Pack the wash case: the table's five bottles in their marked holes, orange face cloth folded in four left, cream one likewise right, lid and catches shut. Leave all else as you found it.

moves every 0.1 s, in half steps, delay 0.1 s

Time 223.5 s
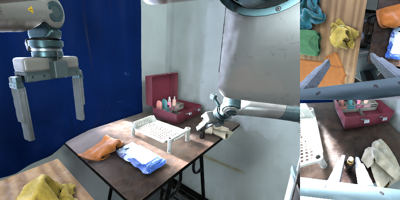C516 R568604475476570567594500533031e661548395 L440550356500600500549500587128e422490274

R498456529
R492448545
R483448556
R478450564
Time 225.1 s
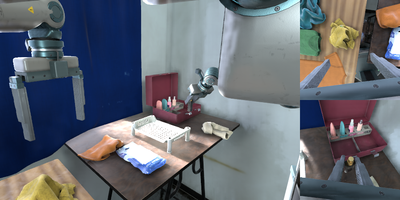C516 R559579518476570567594500533031e652547439 L440550357500600500549500587128e422490274

R522492584e503472545
R523492586e500472544
R523494586e498470545
R521494587
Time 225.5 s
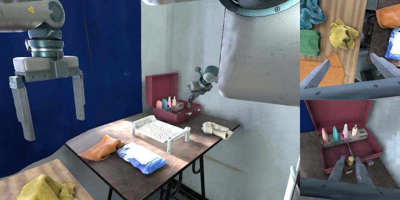C516 R562579532476570567594500533031e653542446 L440550357500600500549500587128e422490274

R521494585
R521494585
R517496587
R513496588
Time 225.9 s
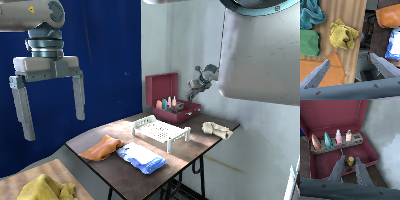C516 R565579545476570567594500533031e652538453 L440550357500600500549500587128e422490274

R509498588
R504500586e474474555
R499500586
R492502585
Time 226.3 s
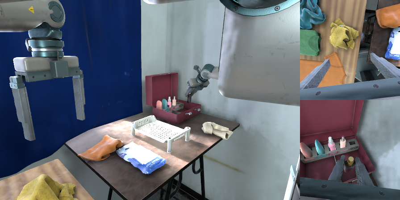C516 R566579561476570567594500533031e649534461 L440550357500600500549500587128e422490274

R487504585
R482504583
R482506583
R480506581
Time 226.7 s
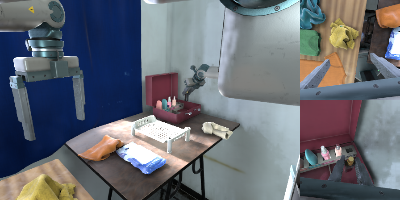C516 R564580576476570567594500533031e643531470 L440550357500600500549500587128e422490274

R480506581
R476510579
R474516575
R472528565
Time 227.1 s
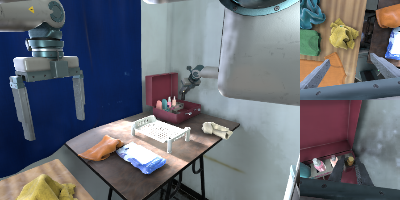C516 R560583590476570567594500533031e634529479 L440550357500600500549500587128e422490274

R473538552
R473540536
R478534523
R484522514
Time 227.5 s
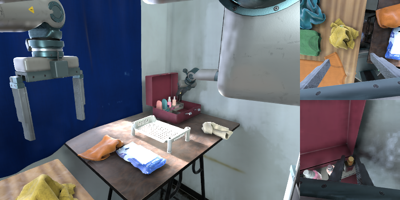C516 R556589599476570567594500533031e623530484 L440550357500600500549500587128e422490274

R492510506
hold
hold
hold
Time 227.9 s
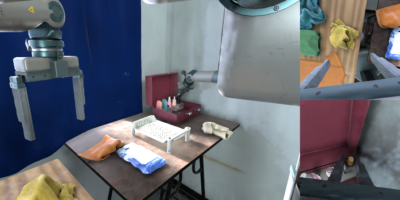C516 R554591600476570568594500533031e618532484 L440550357500600500549500587128e422490274

hold
hold
hold
R500494496
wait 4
R503496497
R504496498
hold
R502498499
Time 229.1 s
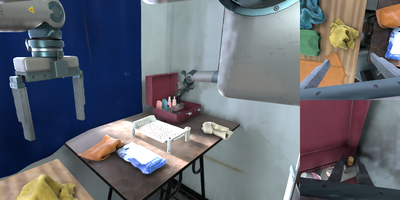C516 R554591600476570568594500533031e618532484 L440550357500600500549500587128e422490274

R502500499
R501502497
R501506497
R501508497
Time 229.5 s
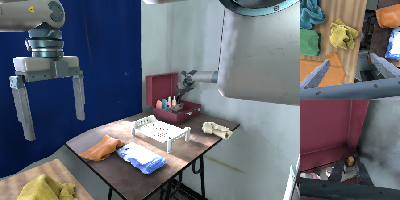C516 R555592600476570567594500533031e618532484 L440550357500600500549500587128e422490274

R501510497
R501510497
R501496497
hold
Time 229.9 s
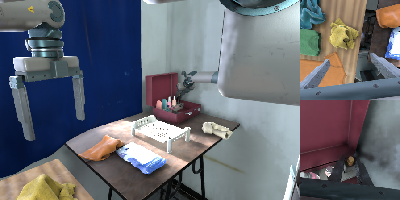C516 R554593600476570568594500533031e617533484 L440550357500600500549500587128e422490274

hold
hold
hold
hold
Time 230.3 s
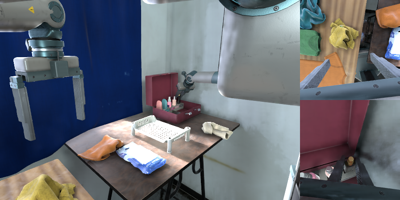C516 R555593600476570568594500533031e618532484 L440550357500600500549500587128e422490274

R500494496
hold
R500492496
R498494495
R498496495
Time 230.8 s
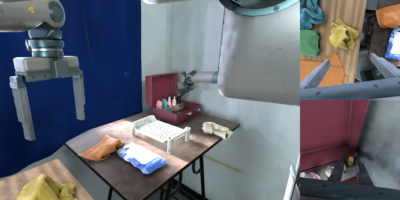C516 R555592600476570568594500533031e618532484 L440550357500600500549500587128e422490274

R498500496
R500504496
R501508497
R501510497
